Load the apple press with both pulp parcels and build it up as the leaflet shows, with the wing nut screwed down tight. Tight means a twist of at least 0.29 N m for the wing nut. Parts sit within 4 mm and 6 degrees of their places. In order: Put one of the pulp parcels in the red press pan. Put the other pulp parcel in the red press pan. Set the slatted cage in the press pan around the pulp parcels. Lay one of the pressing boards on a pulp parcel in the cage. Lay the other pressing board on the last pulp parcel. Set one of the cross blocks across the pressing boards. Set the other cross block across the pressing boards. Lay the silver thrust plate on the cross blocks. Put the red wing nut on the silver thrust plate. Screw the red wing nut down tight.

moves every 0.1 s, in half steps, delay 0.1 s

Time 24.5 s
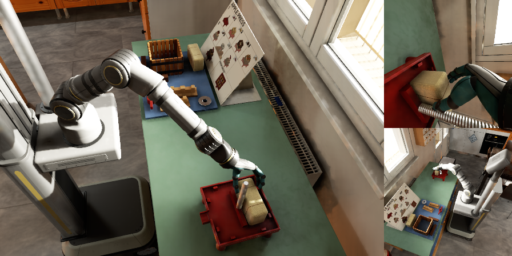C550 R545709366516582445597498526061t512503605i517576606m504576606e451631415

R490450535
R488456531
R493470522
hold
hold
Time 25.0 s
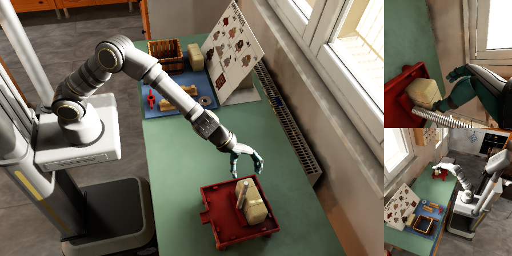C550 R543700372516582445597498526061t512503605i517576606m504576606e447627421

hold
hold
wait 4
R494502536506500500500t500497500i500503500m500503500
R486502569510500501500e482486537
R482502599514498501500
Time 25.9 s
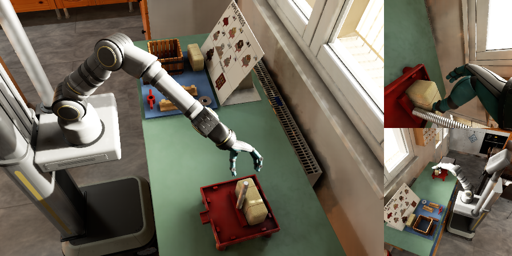C550 R542700375516583446597498526063t512501605i518577606m504577606e447627422

R482502605514500501500
R480504607514500503500
R480504605514500503500
R480504605516498503500
R482504605516498501500
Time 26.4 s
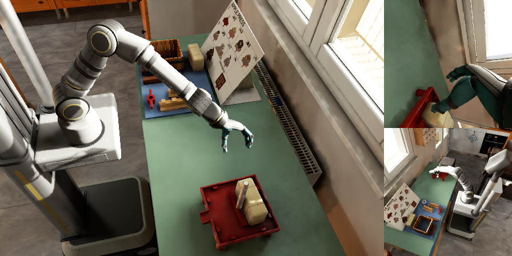C550 R537701401515588456596496526066t512500605i518578606m504579606e439622434

R480504605516498501500
R480504607514500503500
R482504607514500503500
R483504609514500503500
R484502607516498501500e473504548
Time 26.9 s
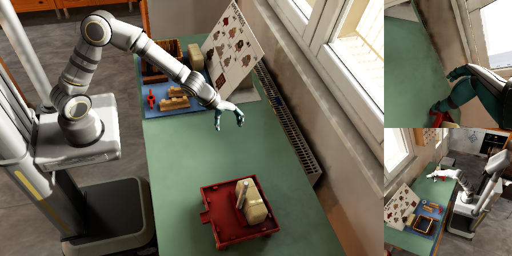C550 R533702422515592465596495526066t512500605i518578606m504579606e434621442

R482502605516498501500e473506548
R484500605516500501500e473508546
R484500607514500503500e473510546
R484500607514500503500e473512544
R482498607514498501500e471512542
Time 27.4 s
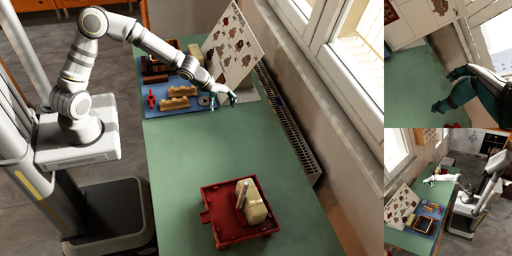C550 R529702446513596475596493526066t512500605i518578606m504579606e428622452

R482500605516498501500
R482500605516498501500
R484502605516500501500
R484502607514500501500
R484502607514500501500
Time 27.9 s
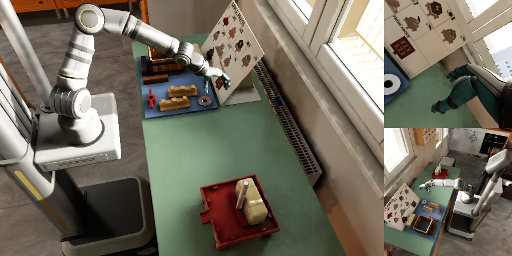C550 R524702469513598486596491526066t512500605i518578606m504579606e422625460

R482504605514498501500
R482506603516498503500
R482506603516498503500e482530533
R482506603516500501500e482532535
R480504603516500501500e482534535
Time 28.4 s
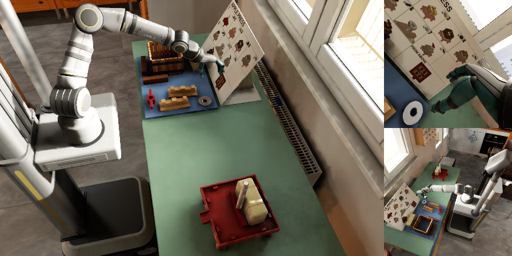C550 R520704492511599497596490526066t512500605i518578606m504579606e418631468

R482504605516500501500
R482504607516498501500
R482504607514498501500
R480502607516498501500
R480502605516498501500
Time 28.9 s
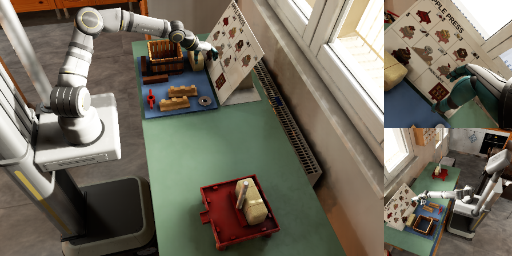C550 R515704516510599508596488525066t512500605i518578606m504579606e414639475

R482502601514498501500
R483512587510500501500
R484522571506500500500
R485530557e499550522
R487532553
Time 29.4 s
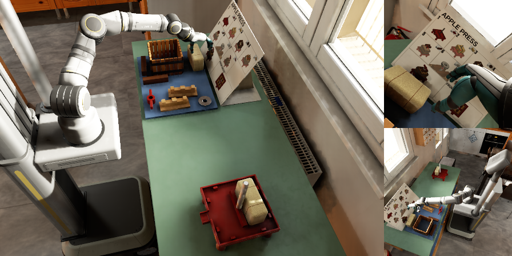C550 R511707536509598515596487524066t512500605i518578606m504579606e414648481

R487532553
R487528553
R490518535
R495508518
hold
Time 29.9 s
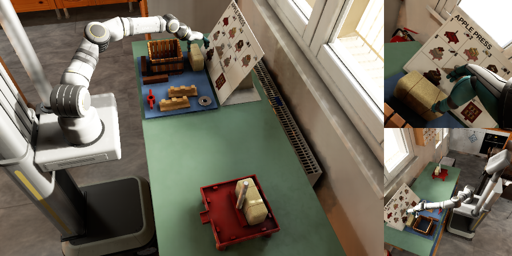C550 R508713546509598515596487524066t512500605i518578606m504579606e415658484

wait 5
R500498496
hold
hold
hold
R500512498
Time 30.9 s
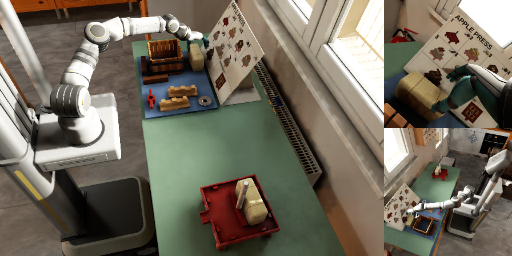C550 R508713546509598516596487524066t512500605i518578606m504579606e414658484

R500526498
R500538500
R500540500
R500534500
R500528498
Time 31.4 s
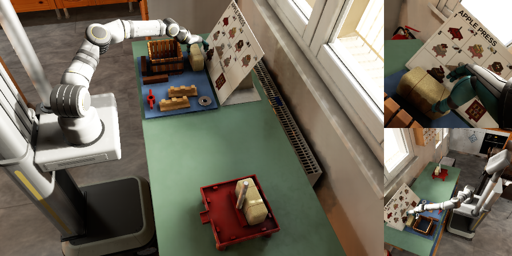C550 R508718547509598516596487524066t512500605i518578606m504579606e415661485

R500524496
R500522496
R500522496
R500522498
R500516498
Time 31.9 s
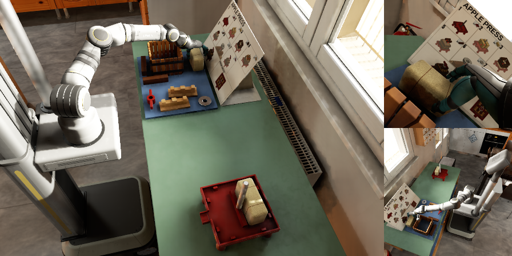C550 R507725546509598516596487524066t512500605i518578606m504579606e415663485

hold
hold
hold
R500498500t500501500i500498500m500498500
R498498500500498500500t500507500i500493500m500492500
Rt500511500i500489500m500489500
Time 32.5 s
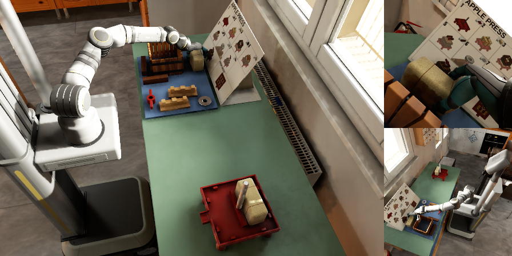C550 R507726546509598516596487524066t512500605i518578606m504578606e415664485

R500498498t500510500i500489500m500488500
Rt500510500i500501500m500499500
Rt501506500i500497500m500498499
Rt502523496i500485498m500492497
Rt503537490i500474495m500485496
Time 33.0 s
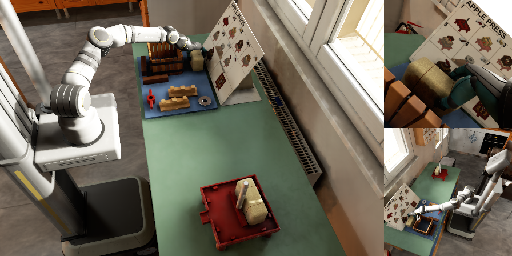C550 R507726546509598516596487525048t513509605i518569606m503570605e415664485

Rt503541487i499472493m500484496
R500496498t504542485i499470492m500482496
R500492498
R500484498t504542485
R500472500
R502462500t503541486i500472493
R502450500t503538488i500474494m501485496
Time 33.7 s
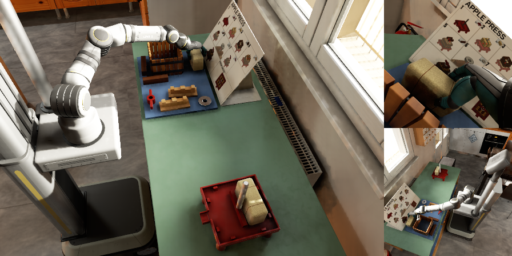C550 R507725547509598516596487525047t513509605i517569605m503569605e415663485

R502444498t503536490i500477495m501486497
R500456498t503533491i499479495m501487497
Rt503532492i499480496m500488497
R500490498t503531493i499481496m500488498
Rt503532492i499480496
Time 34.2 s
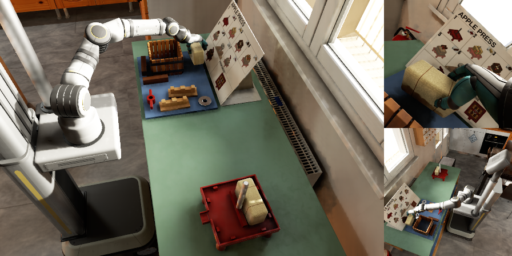C550 R507716547509598516596487525047t512508605i518568605m504568605e415659484

Rt504534492
R500492496t504534491i499479495m500487497
R503480486t504536490i500478495e492492500
R506464474t504537490i500477495
R508450466
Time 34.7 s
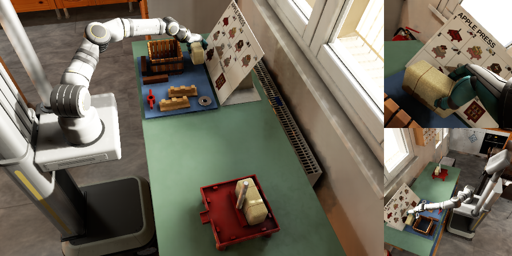C550 R508715546509598515596487525047t512508605i518568605m503568605e414657484

R509446458
R506458438
R501474416502500502500
R496486402504500502500
R494494397504500504500
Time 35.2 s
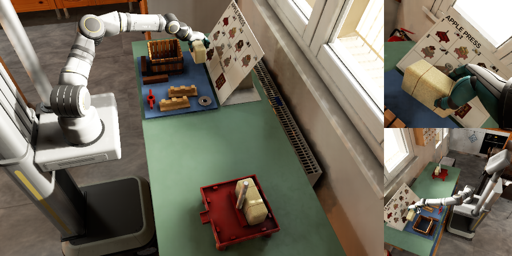C550 R509707534509598516596487525047t512509605i518568605m503568605e411644479

R496496396
R498494392502500504500
R496492392504500502500e522424427
R494492391504500502500e525426417
R495492391504500502500
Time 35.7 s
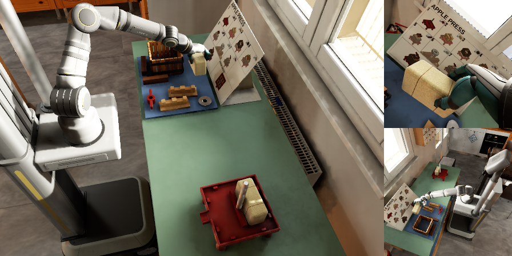C550 R509706513508598519596488525047t512509605i518568605m503568605e414630468

R496492392502498504500
R496492394502498504500
R496492394504498502500
R496494394504500502500
R496494392504500502500
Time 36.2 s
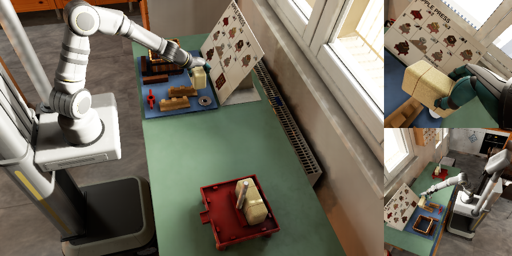C550 R508705491506598521596489525047t512509605i518568605m503568605e421617448

R494496393
R495496391504498502500
R495496389
R495494387504500504500
R495492391
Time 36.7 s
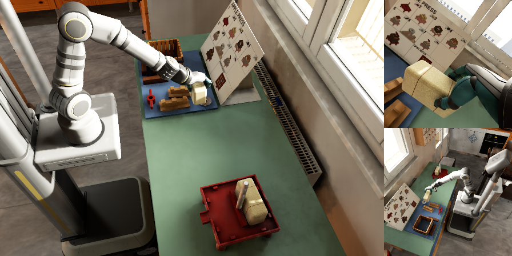C550 R507704468505597523596489525047t512509605i518568605m503568605e420613436

R496492394504500504500
R496494396
R498494396504500502500
R496494396504500502500
R496492396504500502500
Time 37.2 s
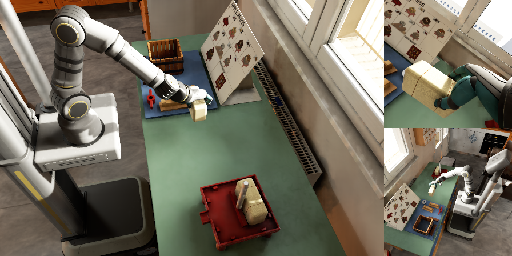C550 R507703445503597525596491525047t512509605i518568605m503568605e420612429

R496492396504500502500e522508495
R498490394504500502500
R496490394
R494490393504500502500
R492490393
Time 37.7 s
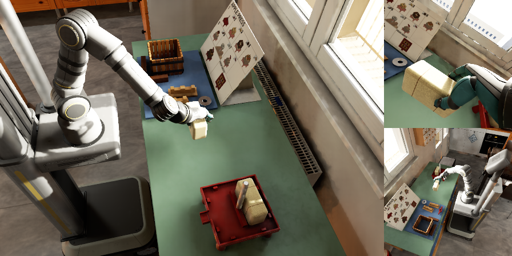C550 R506702422501596528596491525047t512509605i518568605m503568605e425613428

R494492399504498504500
R496494430
R498496464
hold
hold
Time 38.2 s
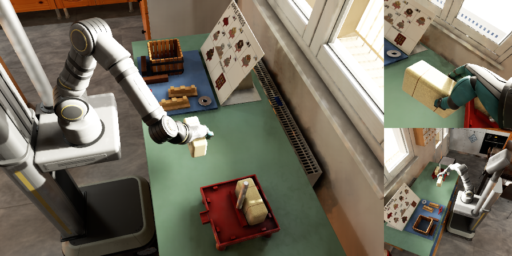C550 R505701404499596530596493526047t512509605i518568605m503568605e433617425

hold
hold
hold
R500498502
hold
hold
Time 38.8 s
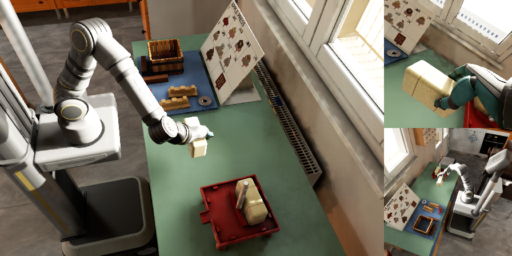C550 R505701404499596529596493526047t512509605i518568605m503568605e433616425

hold
Rt505537490i499477495m501487498 B500499500
B500490500
B500476500
R502498494 B500463500
R502498492 B500460500
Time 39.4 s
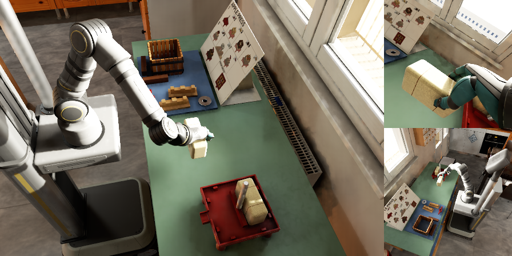C550 R506701401499596529596493526047t513508605i517568605m504568605e434616420

B500467500
B500482500
hold
hold
hold
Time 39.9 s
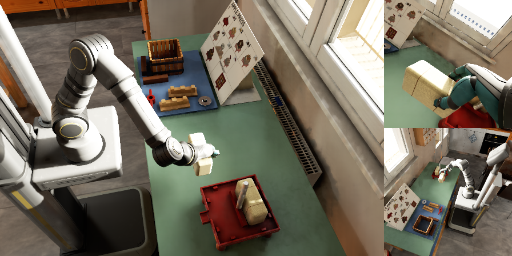C550 R509701388499596529596493526047t513508605i517568605m504568605e436616408

hold
hold
hold
R508498466
R516498433500500498500
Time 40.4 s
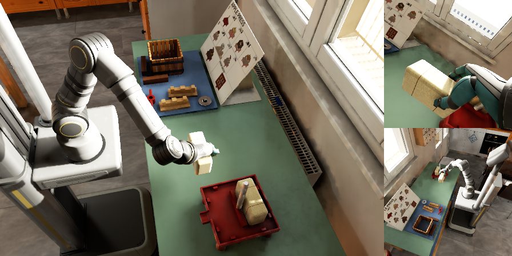C550 R509701388499596529596493526047t513508605i517568605m504568605e436616408

R522498407
R522498403502498496500t503536490i500478495m500488498
R522498403
R522498403
R522500401500500498500
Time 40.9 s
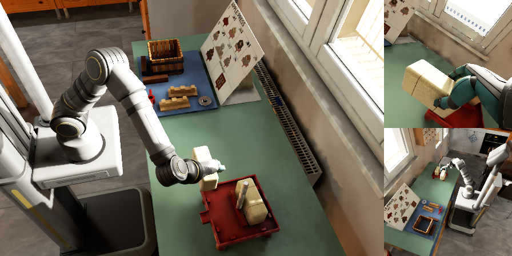C550 R513701371500595530596491527047t513508605i518568605m504568605e447623401

R522500403e542554442
R525500411500500496500
R527500423500500498500
R526500431
R526500439
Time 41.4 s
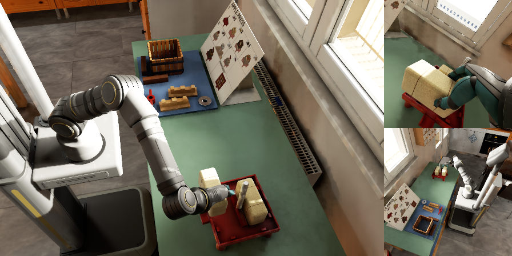C550 R519701351501595530596490527047t512508605i518568605m504568605e456635389

R530502460
R537504482
R544504501
R544502507
R532500506
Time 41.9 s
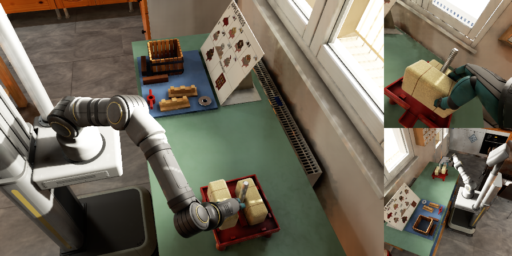C550 R526702343501595530596490527047t512508605i518568605m504568605e459643381

hold
hold
hold
hold
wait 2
R498496500
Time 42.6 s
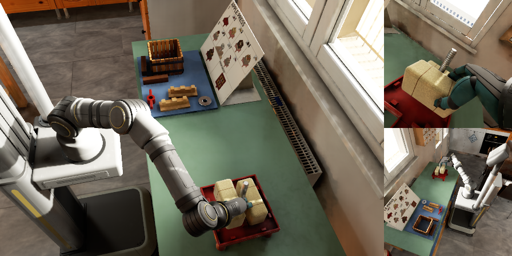C550 R530703344502595530596490527047t512508605i518568605m504568605e460645380

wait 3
R500506504500500500500
R502516508
R503526512498502500500
R503528512
R501522510
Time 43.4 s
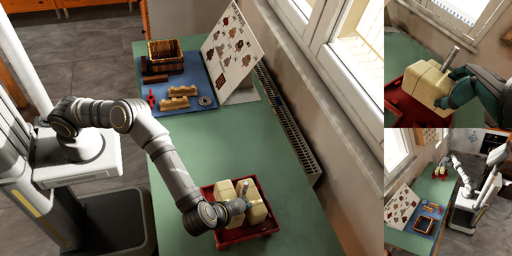C550 R531706345502596529596490526047t512508605i518568605m504568605e460646382

R500516504
R500512502
R502512502
R502512502
R500512502
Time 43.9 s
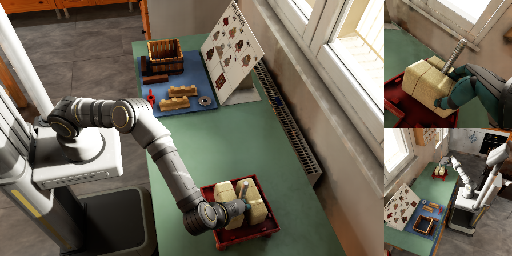C550 R531711346502596529596490526047t512508605i518568605m504568605e461647382

R500510502e506508504
R500508502
R500506502
R500504502
hold
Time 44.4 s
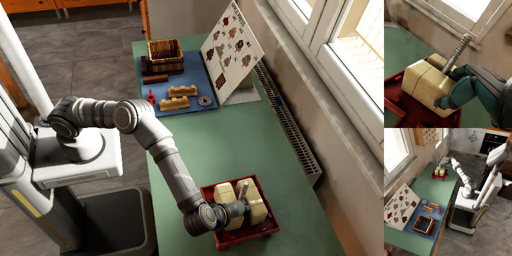C550 R531713346502596529596490526047t512508605i518568605m504568605e462648382

R500498500
hold
hold
R498498500
R500500500
hold
